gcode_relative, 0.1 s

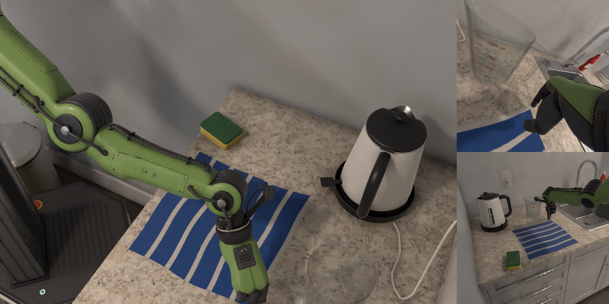R 486 -665 41, 1 3 -100, 3 -100 -2, 18, tips 15 24 124, 15 69 125, 6 43 74, -10 40 66. Camera 327 -1035 951, 18 60 -78, 96 -29 0

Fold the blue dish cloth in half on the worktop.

G91 G1 X-0.6 Y0.7 Z-4.1 A-0.1 B-0.2 C0.2 S18.1
